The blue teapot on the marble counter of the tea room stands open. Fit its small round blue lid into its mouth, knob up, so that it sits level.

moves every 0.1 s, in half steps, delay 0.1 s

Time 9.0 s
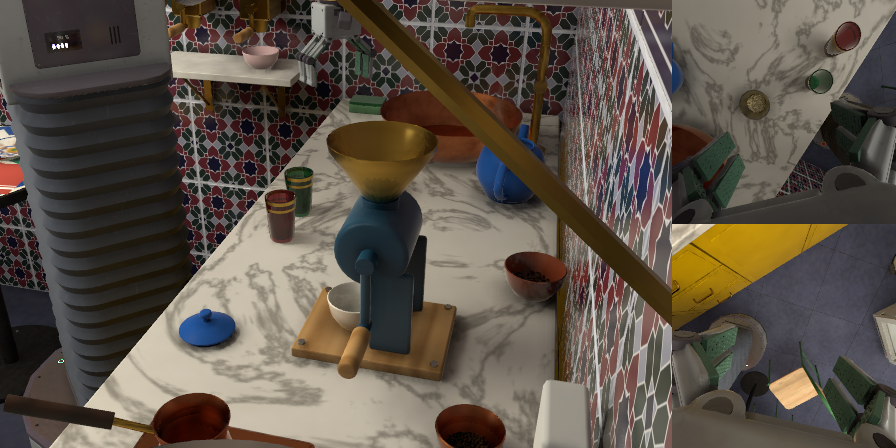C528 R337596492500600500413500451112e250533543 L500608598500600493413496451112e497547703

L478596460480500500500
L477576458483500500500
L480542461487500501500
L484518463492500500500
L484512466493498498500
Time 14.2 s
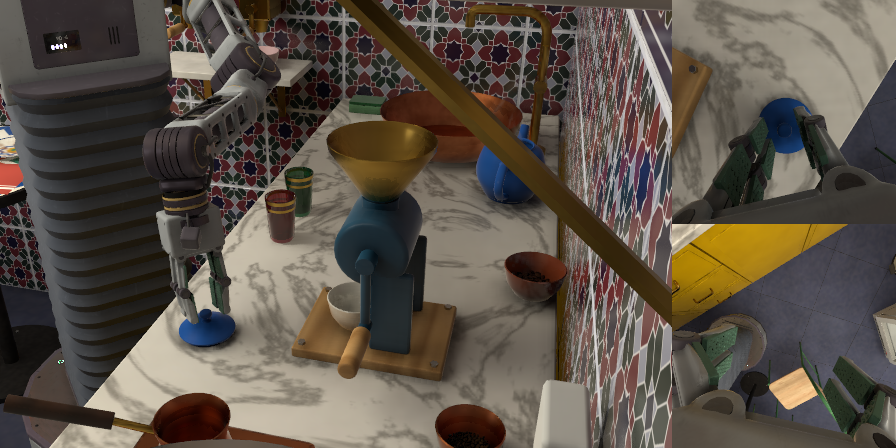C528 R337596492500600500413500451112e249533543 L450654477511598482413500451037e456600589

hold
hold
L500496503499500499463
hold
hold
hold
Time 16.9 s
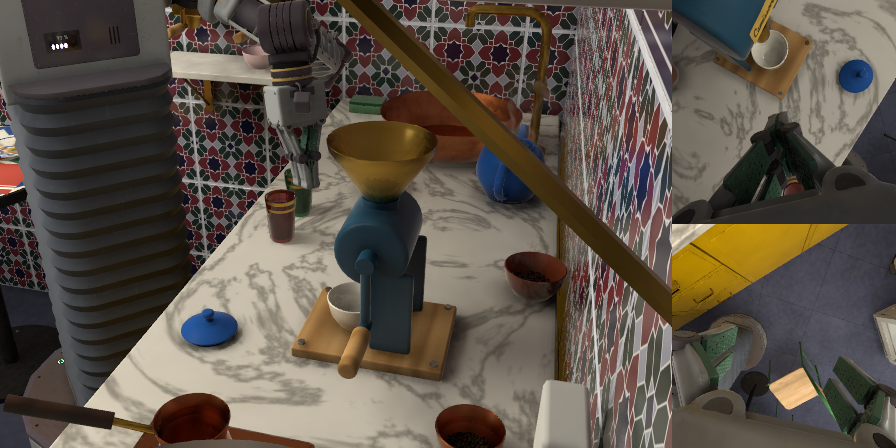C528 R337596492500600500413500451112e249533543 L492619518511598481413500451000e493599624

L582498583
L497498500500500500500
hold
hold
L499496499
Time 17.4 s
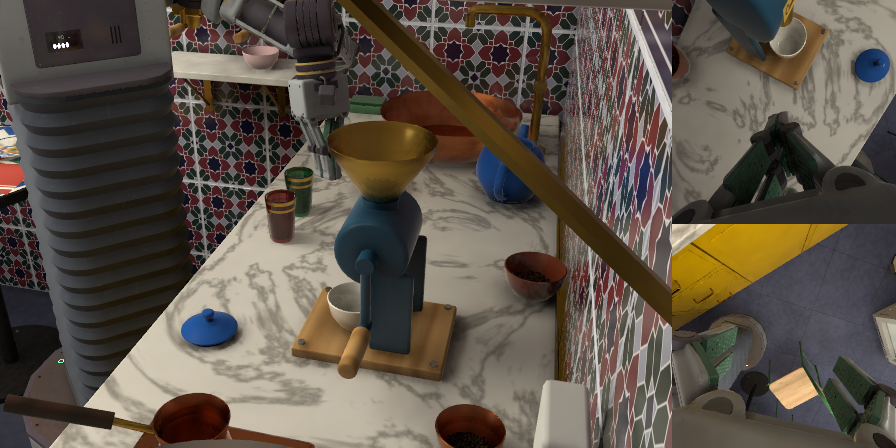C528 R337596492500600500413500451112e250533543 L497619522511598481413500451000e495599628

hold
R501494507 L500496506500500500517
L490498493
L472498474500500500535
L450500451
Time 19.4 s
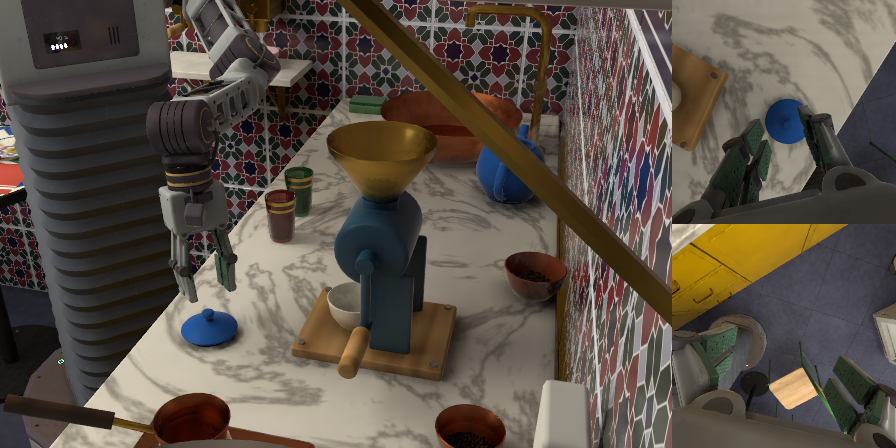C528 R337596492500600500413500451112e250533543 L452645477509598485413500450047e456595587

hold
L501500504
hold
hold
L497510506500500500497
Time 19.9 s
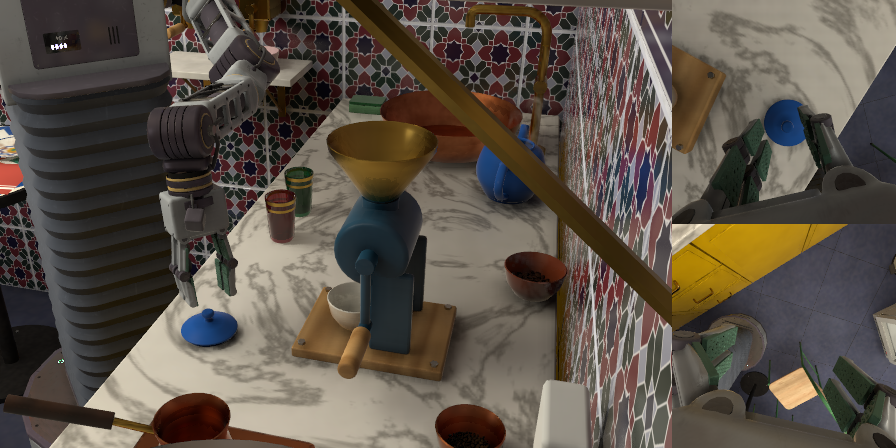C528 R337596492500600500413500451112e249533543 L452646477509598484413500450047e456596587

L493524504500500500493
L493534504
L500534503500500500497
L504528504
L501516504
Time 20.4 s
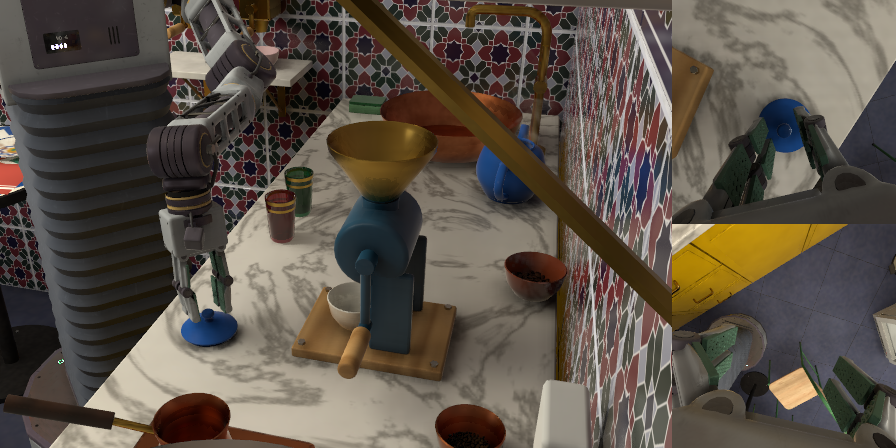C528 R337596492500600500413500451112e250533543 L451655477509598485413500450037e454599587

L500506506
hold
L501496504
L501496504497500500463
hold
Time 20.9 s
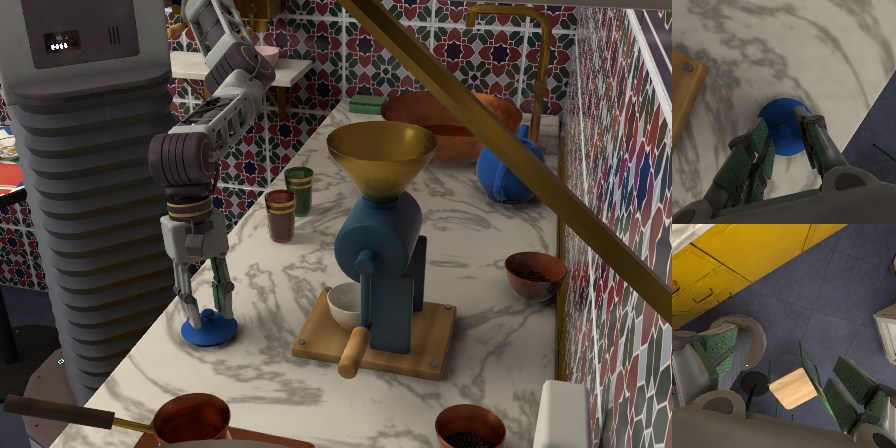C528 R337596492500600500413500451112e249533543 L451656477509598485413500450037e454599588

L501496504500500500500
hold
L500496503
hold
hold
hold
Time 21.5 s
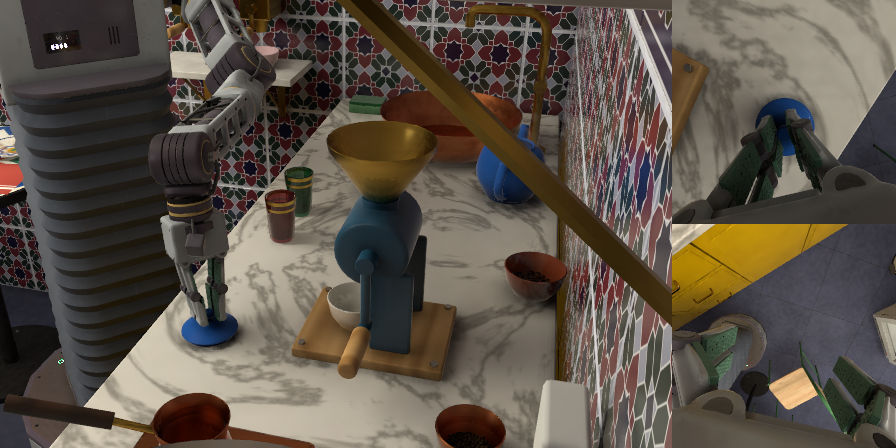C528 R337596492500600500413500451112e249533543 L451656477509598484413500451016e454599588

L501484504
L501470504e502482493
L503452506e507476493
L504440510
L507436513
L511442514
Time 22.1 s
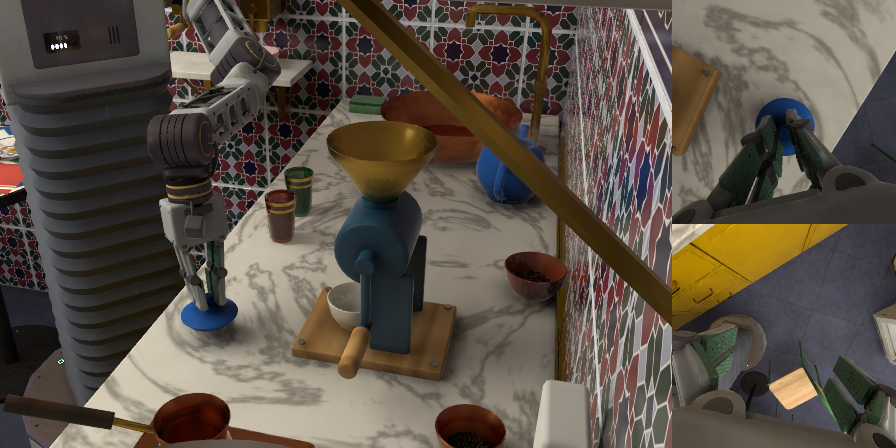C528 R337596492500600500413500451112e249533543 L452647477509598484413500451016e457597588

L511460514
L508476512
L506488506
L503492506
L501494504
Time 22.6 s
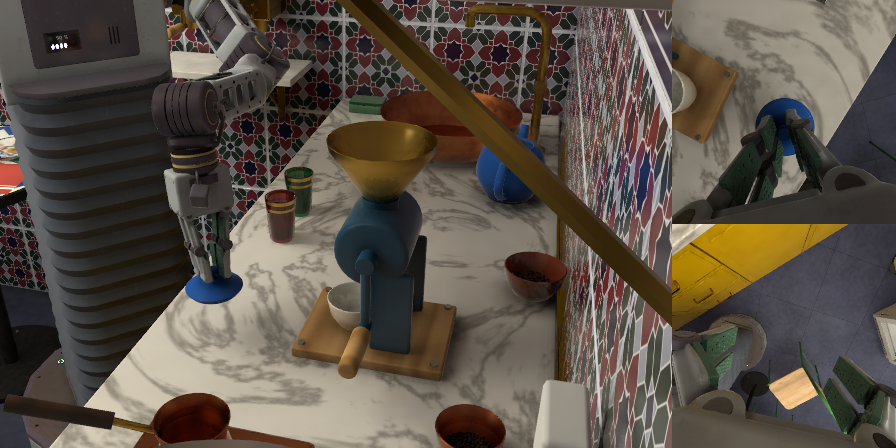C528 R337596492500600500413500451112e249533543 L454638479509598484413500451016e461595589

L501494504
hold
hold
hold
L501482504
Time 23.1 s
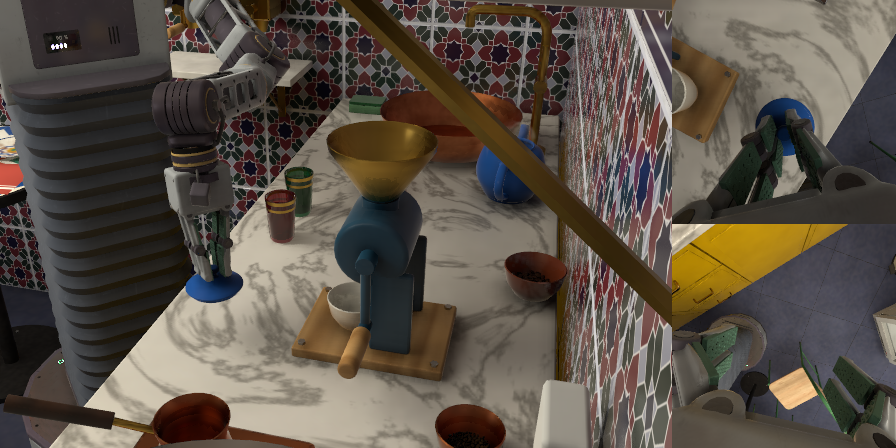C528 R337596492500600500413500451112e249533543 L454638479509598484413500451016e461595589

L505462509
L514438517
L528426529
L546430548
L564444564e559494538
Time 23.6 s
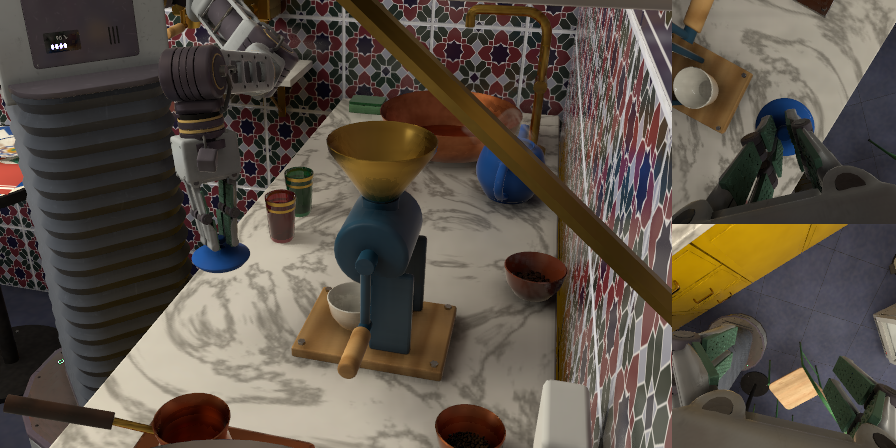C528 R337596492500600500413500451112e249533543 L458625483509598484413500451016e465592591

L575466575
L579484580
L579498582
L576502580
L576502580
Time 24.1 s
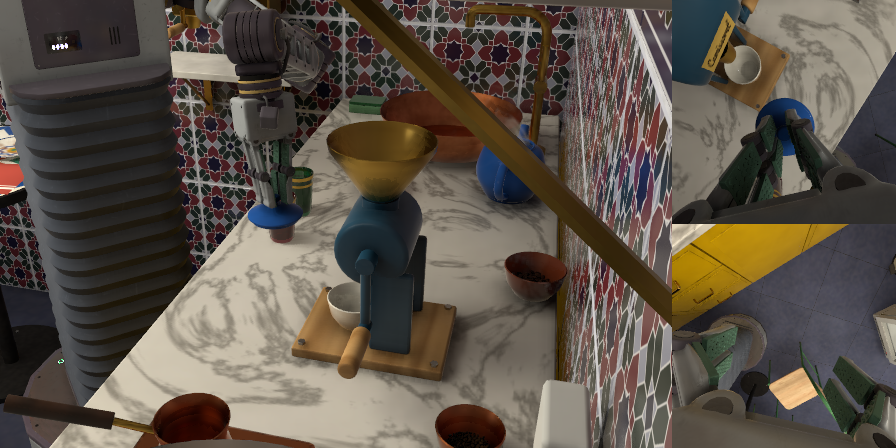C528 R337596492500600500413500451112e249533543 L478619503509598484413500451016e482596606

L577498578
L579498577
L579502577e537500567
L580502578e535494569
L582496580
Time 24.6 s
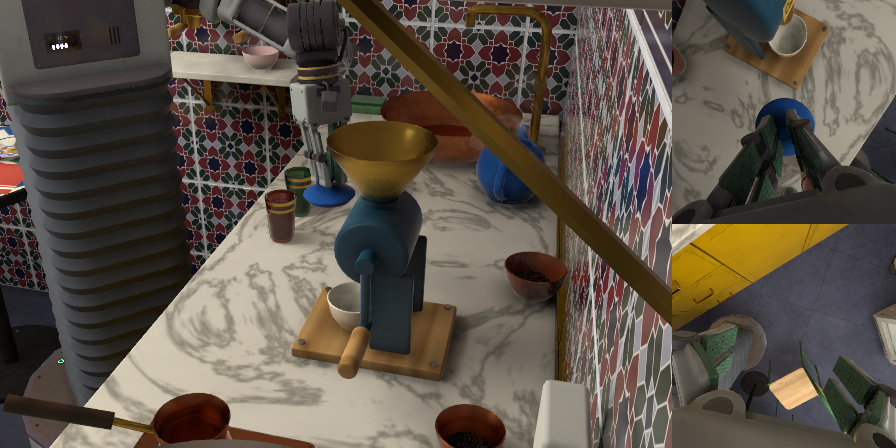C528 R337596492500600500413500451112e249533543 L499620522509598484413500451016e494599625

L580494578
L580494578
L577494578
L576496580
L575494578
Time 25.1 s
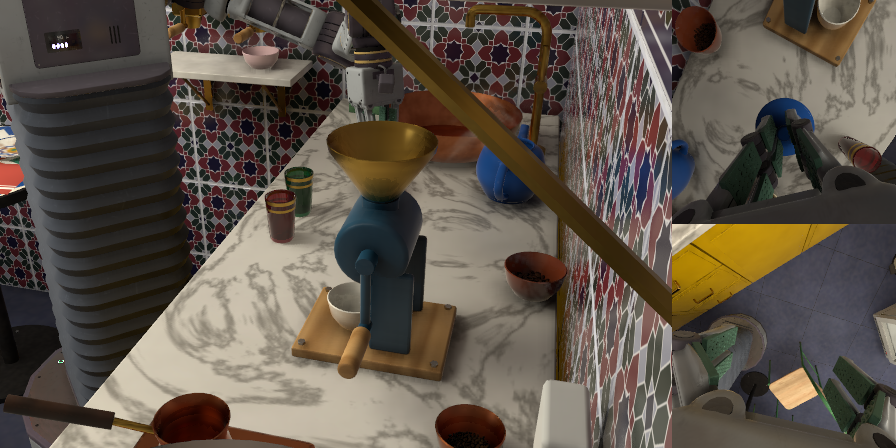C528 R337596492500600500413500451112e249533543 L523619545509598484413500451016e503596649

L573494579
L575494581
L575496581
L577496578e507474551
L579496574
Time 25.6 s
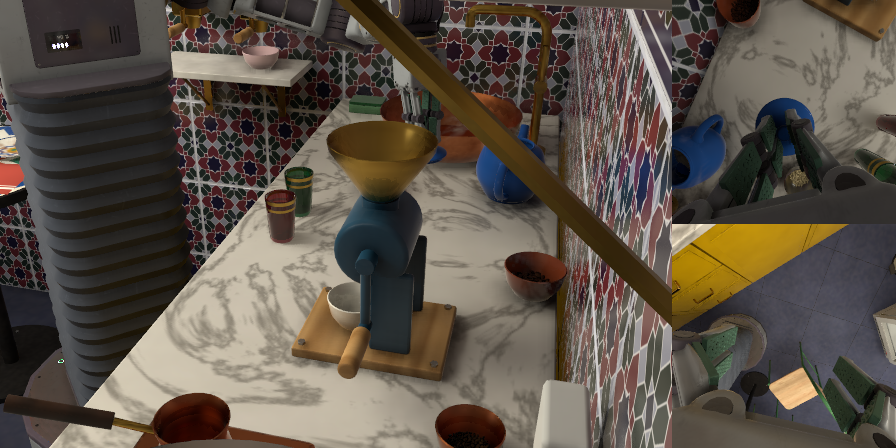C528 R337596493500600500413500451112e249533543 L542619563508598484413500451016e505592663

L582494571
L581496567501500499500
L574498560
L564498550
L546496534
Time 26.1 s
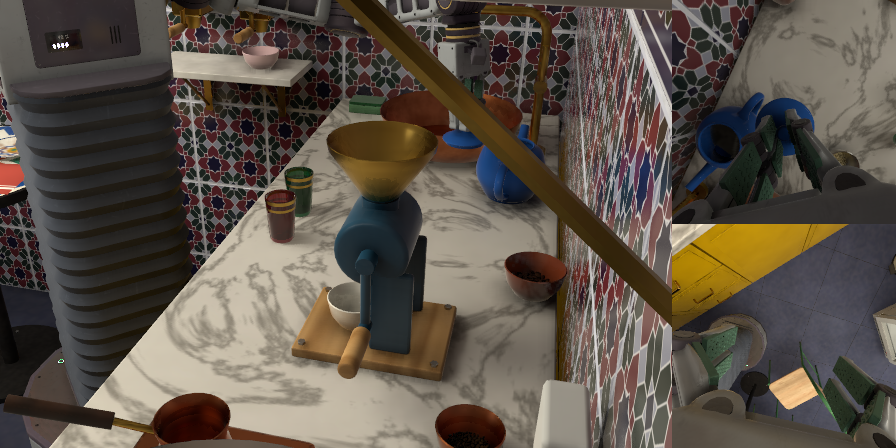C528 R337596493500600500413500451112e250533543 L565619581508598485413500451016e506586673

L526494519
L512496510
L504496504
L500496503
hold
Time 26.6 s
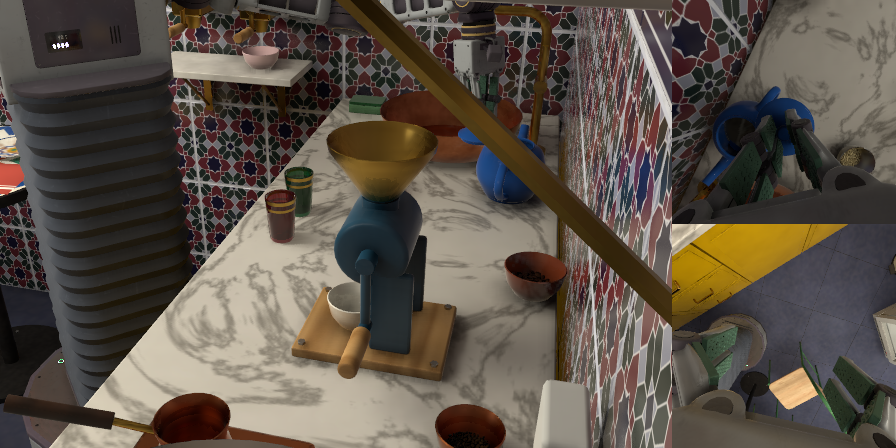C528 R337596493500600500413500451112e250533543 L570619584509598485413500451016e506586673

hold
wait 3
L493496498
hold
hold
hold
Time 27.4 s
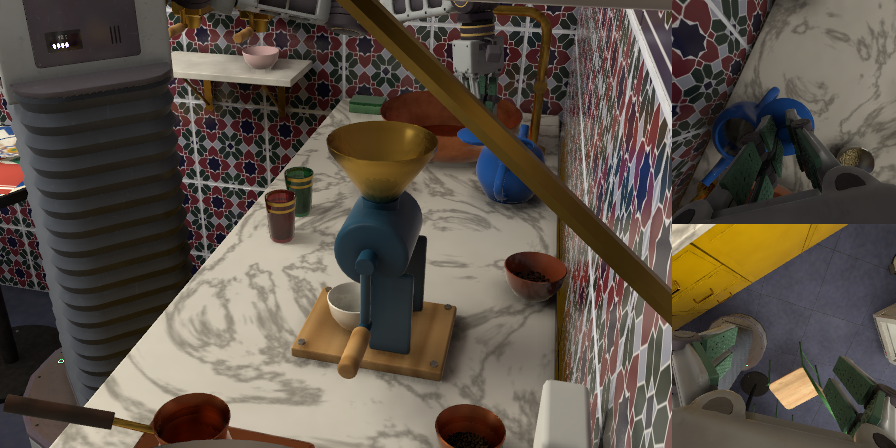C528 R337596493500600500413500451112e250533543 L569619584509598485413500451016e506586673

L512496510
L532498522
L549498534
L558500541
L558504541
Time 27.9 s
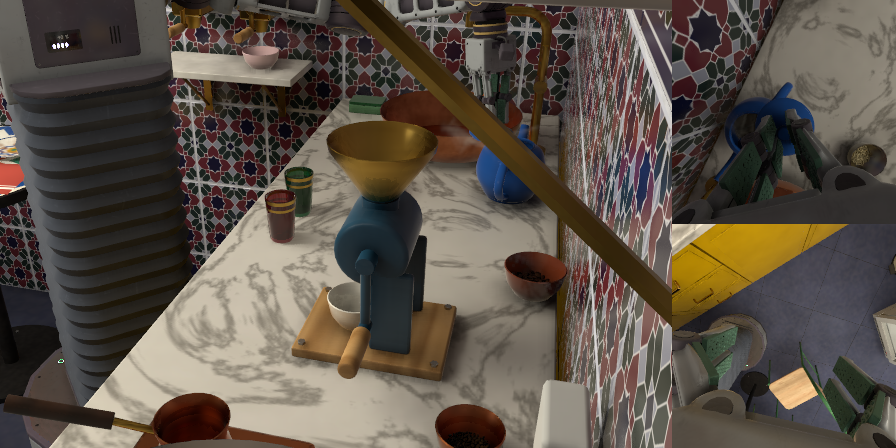C528 R337596493500600500413500451112e250533543 L579620590508598485413500451016e507585671

L550508535
L539512526
L526516519
L512516510
L504512507
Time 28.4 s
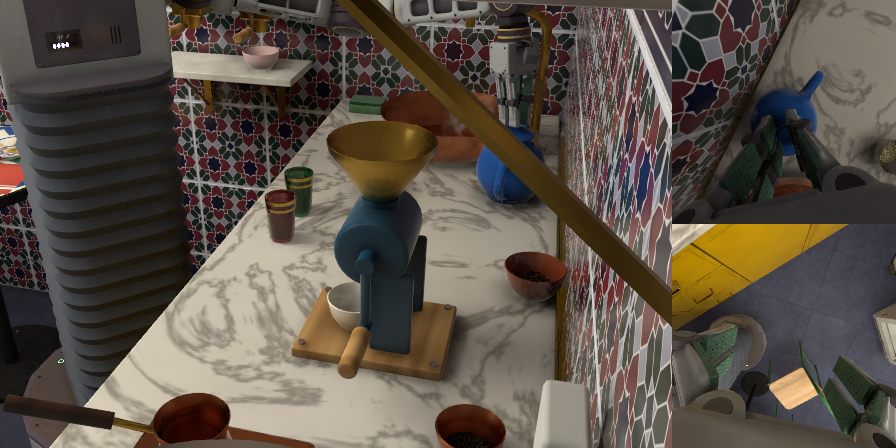C528 R337596493500600500413500451112e250533543 L589624596508598485413500451016e507585668

L498504504
L497498503
hold
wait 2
L496500501
L494504503
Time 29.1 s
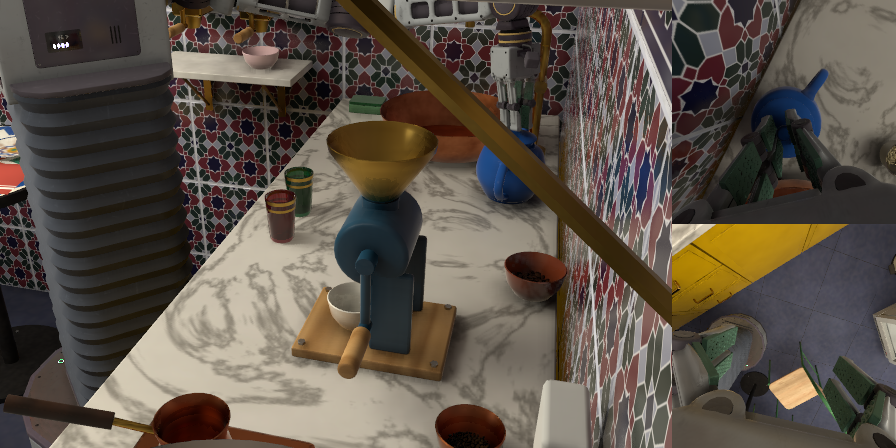C528 R337596493500600500413500451112e250533543 L590626596509598485413500451016e507586668

L496506504
L497504503
L496504501
L496506501
L496506501
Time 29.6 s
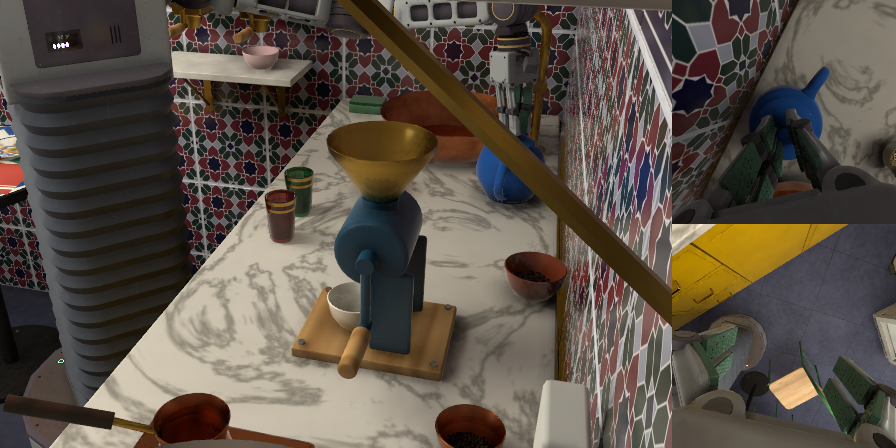C528 R337596493500600500413500451112e250533543 L590628596509598485413500451016e506586669

L496506501
L496496501
hold
hold
hold
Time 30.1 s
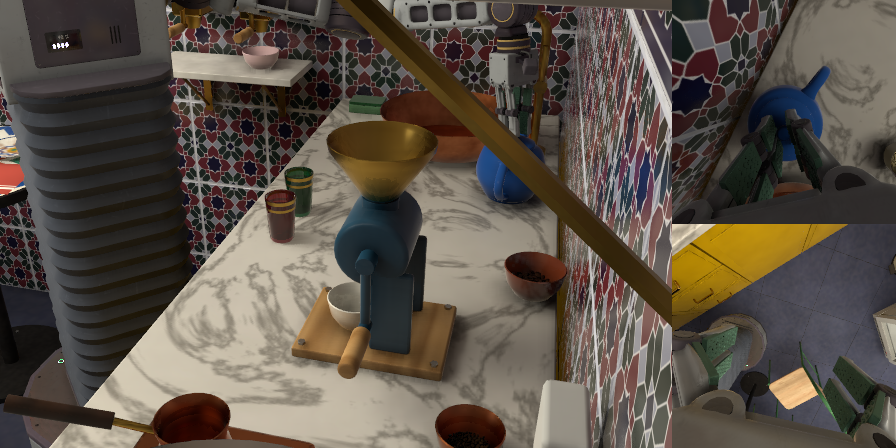C528 R337596493500600500413500451112e250533543 L590628596509598485413500451016e506586669

hold
hold
L499496501500500500522
hold
hold
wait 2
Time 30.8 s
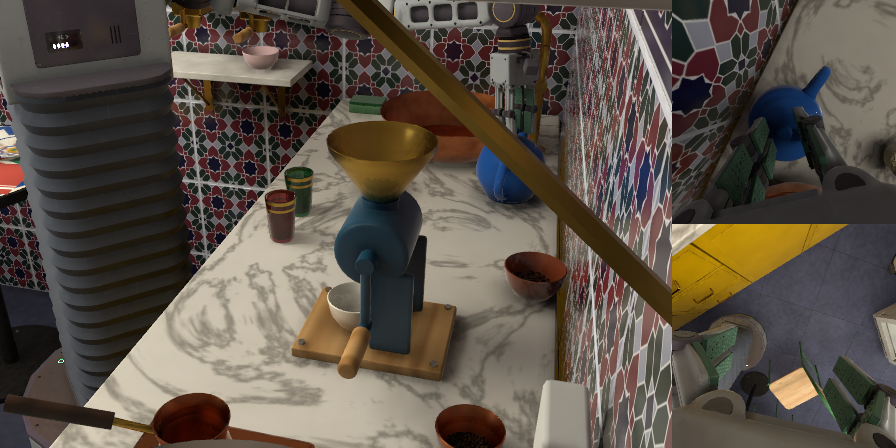C528 R337596493500600500413500451112e250533543 L590629596509598485413500451038e506586669

hold
L496492501500500500505
L494482503
L491468505499500499517
L490450510
L486436514500500500515
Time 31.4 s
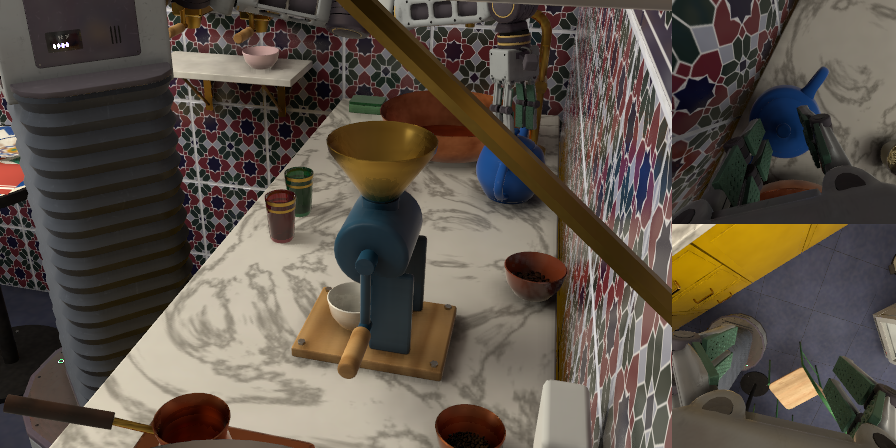C528 R338596493500600500413500451112e250533543 L589626597509598485413500451052e507586670

L483428519
L480430522500500500515
L478444521
L481462518
hold
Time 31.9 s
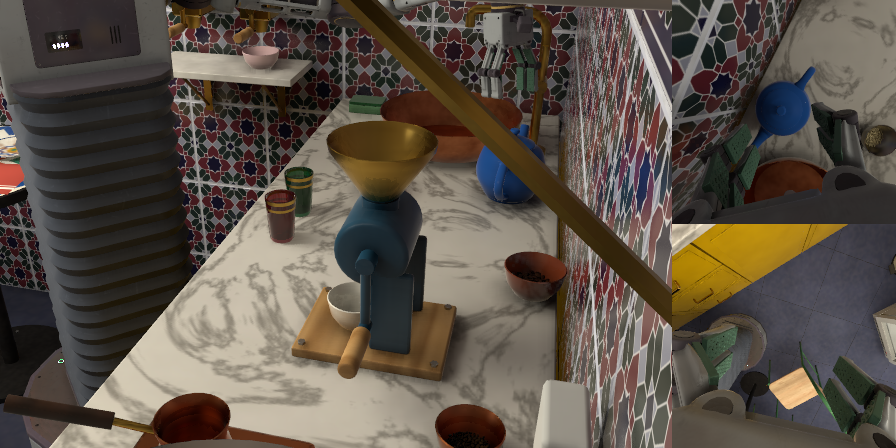C528 R337596493500600500413500451112e250533543 L585608602509598485413501451078e507580676

hold
L497498500
hold
hold
hold
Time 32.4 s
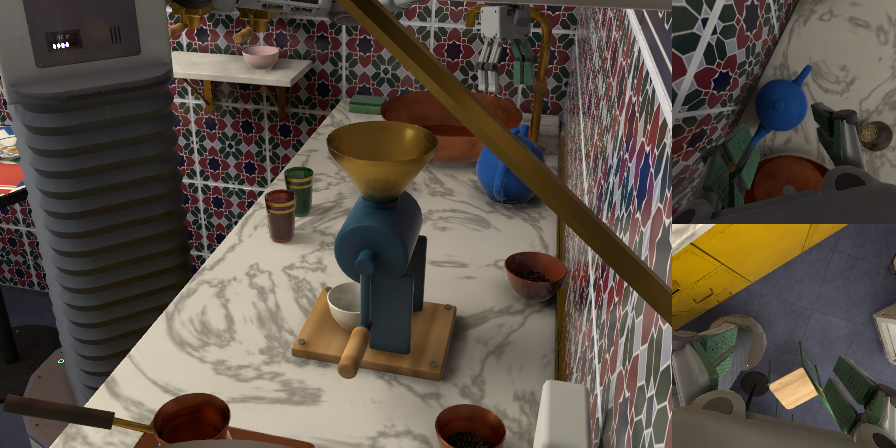C528 R338596493500600500413500451112e250533543 L585608602509598485413500451078e507580676

hold
hold
hold
hold
hold
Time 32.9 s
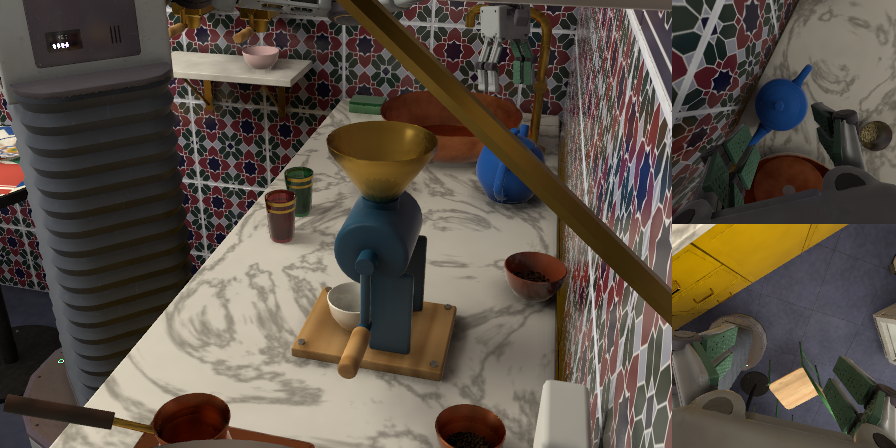C528 R337596493500600500413500451112e250533543 L585607602509598485413500451078e507580676

hold
hold
hold
hold
hold
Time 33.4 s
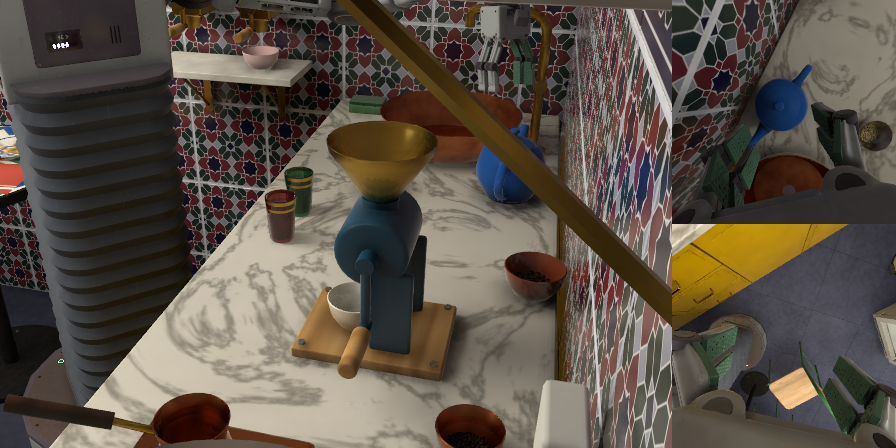C528 R337596493500600500413500451112e250533543 L585607602509598485413500451078e507580676

done
